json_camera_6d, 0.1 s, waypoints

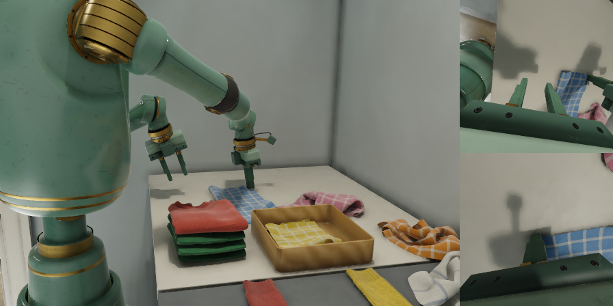R 64 99 1313, 14 95 28, 33 23 -92, 0. L -157 61 1233, 28 88 39, 93 -35 12, 36. Base. Camera 1222, 1 -97 -24
{"right": {"position": [0.064, 0.099, 1.313], "rotation": [0.936, -0.217, 0.278, 0.326, 0.227, -0.918], "gripper": 0.000}, "left": {"position": [-0.157, 0.061, 1.233], "rotation": [-0.242, -0.327, 0.913, 0.928, -0.353, 0.120], "gripper": 0.036}, "base": [0.000, 0.000, 0.000]}

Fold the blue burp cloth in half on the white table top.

{"right": {"position": [0.061, 0.099, 1.317], "rotation": [0.936, -0.218, 0.278, 0.326, 0.228, -0.918], "gripper": 0.000}, "left": {"position": [-0.156, 0.061, 1.233], "rotation": [-0.242, -0.327, 0.913, 0.928, -0.353, 0.120], "gripper": 0.036}, "base": [0.000, 0.000, 0.000]}
